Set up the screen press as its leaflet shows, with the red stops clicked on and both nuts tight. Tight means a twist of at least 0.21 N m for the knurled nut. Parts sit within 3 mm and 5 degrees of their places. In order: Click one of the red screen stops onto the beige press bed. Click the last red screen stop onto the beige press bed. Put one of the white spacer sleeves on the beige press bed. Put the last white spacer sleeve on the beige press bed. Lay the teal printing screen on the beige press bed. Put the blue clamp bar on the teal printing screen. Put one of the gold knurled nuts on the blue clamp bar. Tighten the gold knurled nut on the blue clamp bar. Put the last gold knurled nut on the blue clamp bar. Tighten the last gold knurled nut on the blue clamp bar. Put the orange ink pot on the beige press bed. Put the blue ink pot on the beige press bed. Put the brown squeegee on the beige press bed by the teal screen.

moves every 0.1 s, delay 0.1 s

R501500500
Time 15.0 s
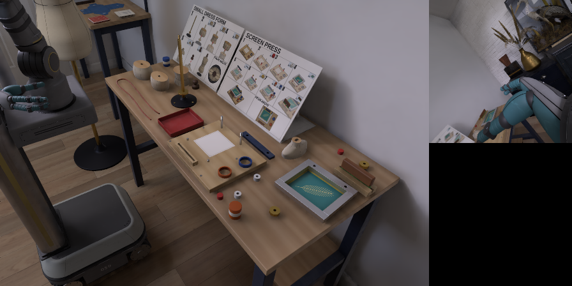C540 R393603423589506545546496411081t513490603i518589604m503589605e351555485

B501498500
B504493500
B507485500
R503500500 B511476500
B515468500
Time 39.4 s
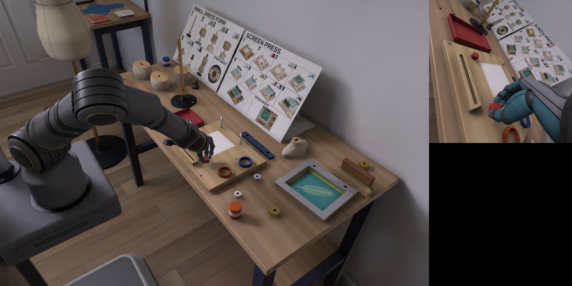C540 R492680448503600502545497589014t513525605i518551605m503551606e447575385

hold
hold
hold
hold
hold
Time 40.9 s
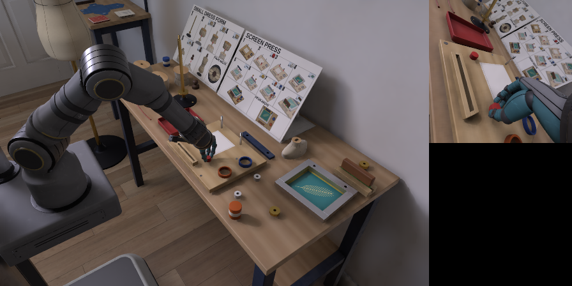C540 R493683450501600500544500590013t513525605i517550605m504550605e448575392

R500505499
hold
hold
hold
R499499500
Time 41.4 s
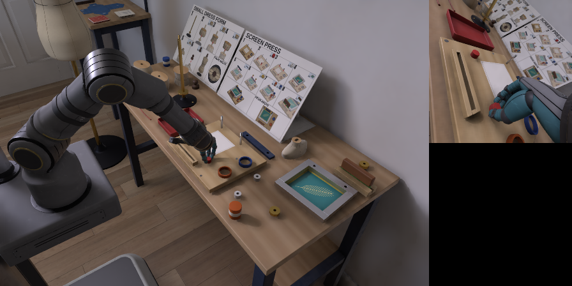C540 R493684450501600500544500590013t513525605i517550605m504551606e448576391

R499497500
hold
R499497500
hold
hold
hold
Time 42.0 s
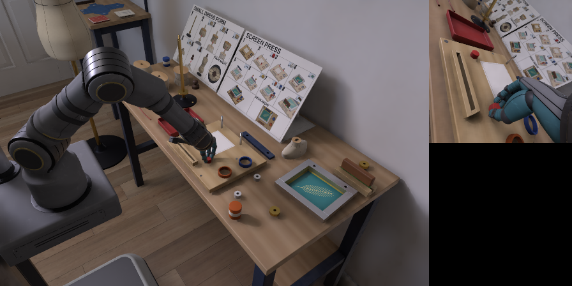C540 R493683450500600500544500590015t513524605i518551605m504551606e448575392

R500499500t500506498i500496499m500496498
R500500501t500499500i500499500m500499500
Ri500501500m500501500
R500498500t500499500i500502500m500502500
R503486496500502500500t500499500i500503500m500503500
R508474489500504500500t500501500i500500499m500500499
R518471474500507500500t500496500i500505500m500506500
R528476459500509500500t500499500i500503500m500503500
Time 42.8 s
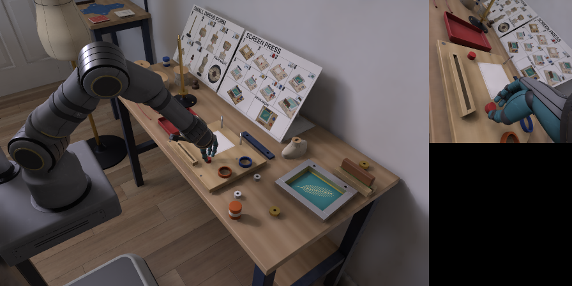C540 R496677447501600500548500588021t513522605i518555605m504556606e444572394

R537487446500512500500t500494500i500508501m500508500e495495494
R541496440500513500500t500493499i500509500m500508499
R542504436500513500500
R540510436500513500500m500504500
R534518442500512500500
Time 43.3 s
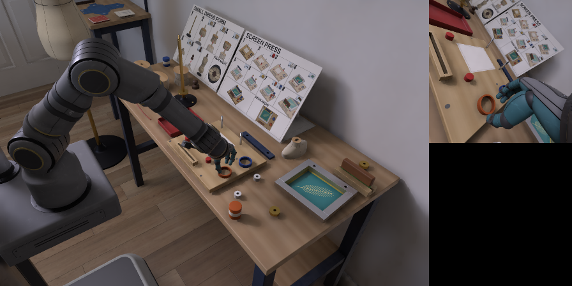C540 R511677424500600500561499579037t512515604i518564605m504564605e445572390

R527523453500510500500
R518520469499507500500
hold
hold
R501501498500501499500
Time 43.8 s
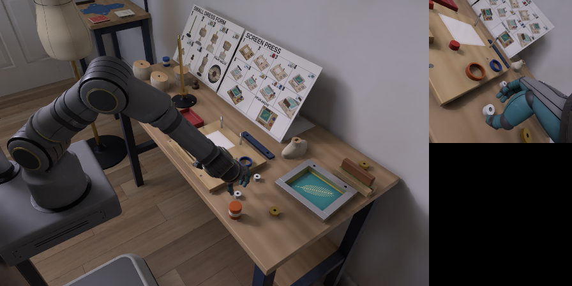C540 R516682415500600500567500574038t512514604i518564605m504565605e449577385

hold
R500500500
hold
hold
R500507501
R499514502t500503500i500498500m500497500
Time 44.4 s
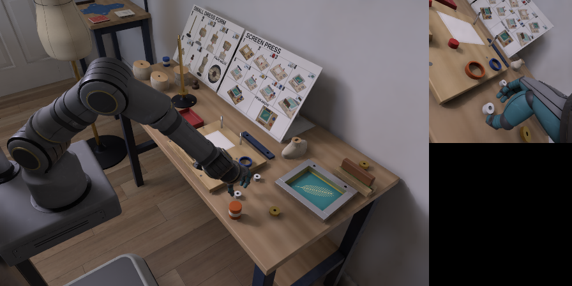C540 R517682414501600500567499574038t512514604i518564605m504565605e449578384

R499518502t500502500i500499500m500499500
R499518501t501506500i500496500m500498500
R500513501t500504500i500496500m500495500
Rt500504500i500496500
Rt500503500i500496500m500495500
